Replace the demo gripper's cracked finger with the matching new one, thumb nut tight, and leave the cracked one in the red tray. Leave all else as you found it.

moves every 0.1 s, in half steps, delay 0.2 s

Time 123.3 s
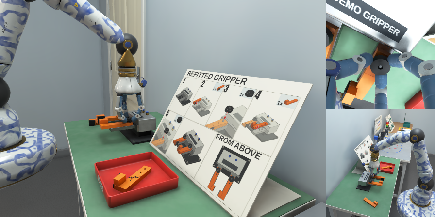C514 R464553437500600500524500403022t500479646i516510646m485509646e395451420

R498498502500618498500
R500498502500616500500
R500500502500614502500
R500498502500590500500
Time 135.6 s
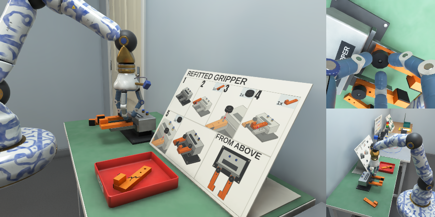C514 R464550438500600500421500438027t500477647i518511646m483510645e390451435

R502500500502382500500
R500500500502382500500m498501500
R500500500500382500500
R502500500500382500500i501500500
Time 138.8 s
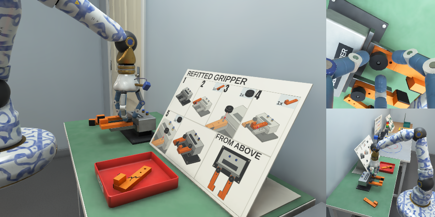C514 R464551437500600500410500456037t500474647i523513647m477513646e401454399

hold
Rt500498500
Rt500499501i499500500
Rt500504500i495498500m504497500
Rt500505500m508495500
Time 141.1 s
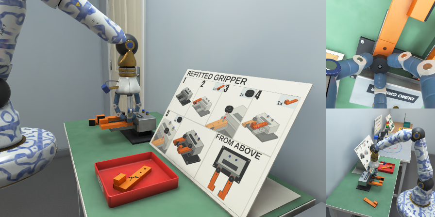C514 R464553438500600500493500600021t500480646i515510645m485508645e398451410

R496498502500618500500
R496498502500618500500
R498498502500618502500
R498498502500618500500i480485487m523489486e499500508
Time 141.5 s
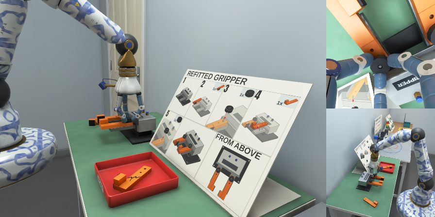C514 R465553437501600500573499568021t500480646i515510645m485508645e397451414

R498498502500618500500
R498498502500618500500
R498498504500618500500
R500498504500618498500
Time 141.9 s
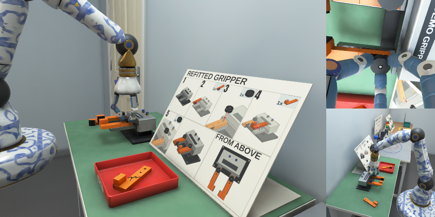C514 R464553437500600500599500485021t500481646i516510646m485509645e397451417

R500498504500618498500
R500498504500618500500
R500498504500618500500
R500498502500616498500
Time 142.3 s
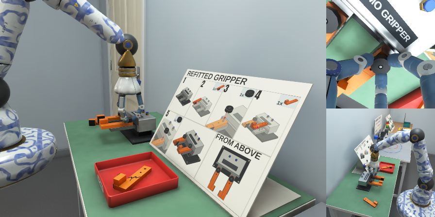C514 R464553437500600500550500413021t500481646i516510646m486509645e396450420

R500498502500618498500
R500500502500618500500
R500500502500612500500
R500498502500600500500
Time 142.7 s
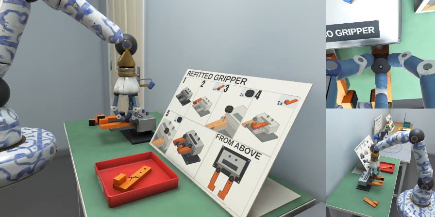C514 R464553437500600501464501407021t500481646i517510646m486510645e395450423

R500498502500584500500t500517492i476489486m519485487
R500500500500572500500i473492485m516483487
R500500500500558500500
R500500500500548502500i472495485m515481488e496506536
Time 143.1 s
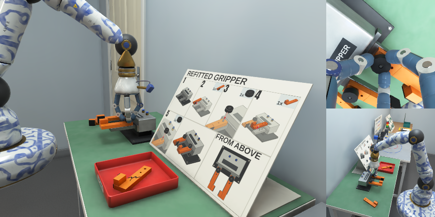C514 R464553438500600501412501453021t500481646i519505646m490513645e394450425

R498500500498540502500e490510565
R498500502498534500500i472497485m515480487e487514573
R500498500500528500500e489514559
R500498500500518500500t500517491i472498486m514479487e493512539
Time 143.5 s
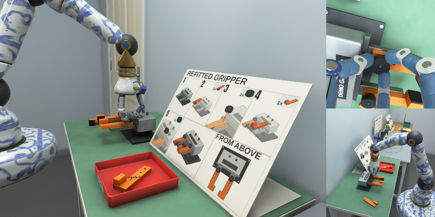C514 R464553438500600500401500486021t500481646i519505646m489512645e392452436

R500498500500512500500
R500498502500510500500i471497485m513477487e497508522
R500498500500510500500e497510526
R500498500498510500500e497508524
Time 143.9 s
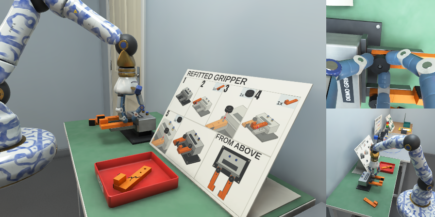C514 R464553438500600501400500498020t500481646i518507646m489512645e391454443

Rt501518491i476493486m512477487
R500500500500498500500
hold
Rt501518491i478492487m512476487
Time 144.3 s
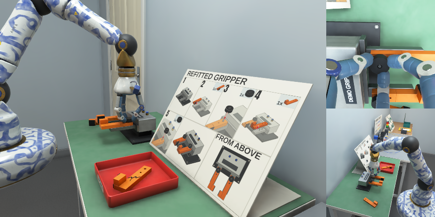C514 R464553438500600500400500502019t500480646i514510645m489511645e391455445

hold
hold
R502494500500492500500t500512494i485494492m510485491
R502488500502482500500t500503499i496499499m502496499e498502504
R502478500502480500500t500499500i501500500m499500500
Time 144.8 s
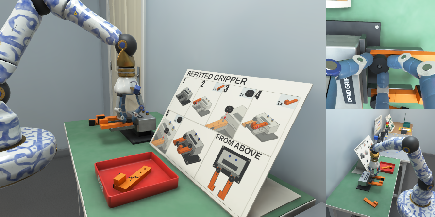C514 R464553438500600500400500500019t500480646i514510645m489511645e391455445

R502466500500478500500t500499500i501500500m499500500
R500454500500466500500t500498500i501500499m499501499
R498444500500452502500t500493500i507503500m492504500
R494430497500440502500t500488500i513506501m486506501
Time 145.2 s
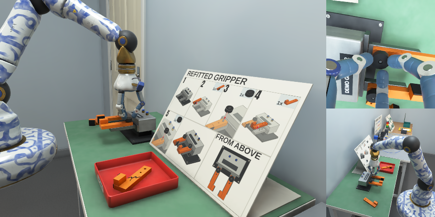C514 R464548438500600501402501482021t500479646i515511646m487511645e389454443

R491422493500434500500t500485500i516507501m482507501
R487430492500440500500t500490500
R487444494500452502500t500495500i507503500
R493462495498468502500
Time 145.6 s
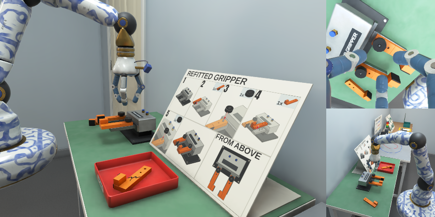C514 R463533437500600501419501441051t500465646i528517646m473517646e383449433

R496478498498482500500
R498490500500490500500
hold
R500500500
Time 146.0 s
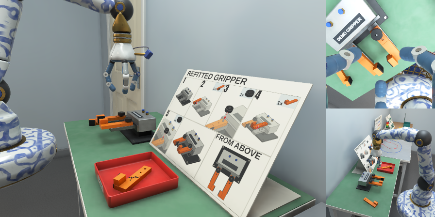C514 R461525436500600500434500425059t500462646i532519646m468519646e381447430

hold
hold
hold
hold
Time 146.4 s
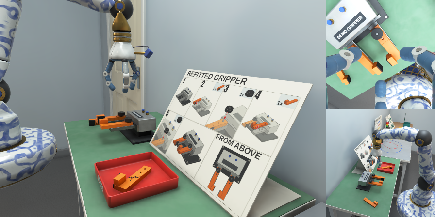C514 R461525436500600500435500424059t500462646i532519646m468519646e381447430

hold
hold
hold
hold
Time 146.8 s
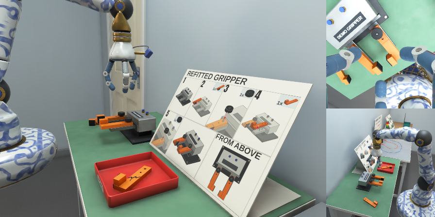C514 R461525436500600500435500424059t500462646i532519646m468519646e381447430

done
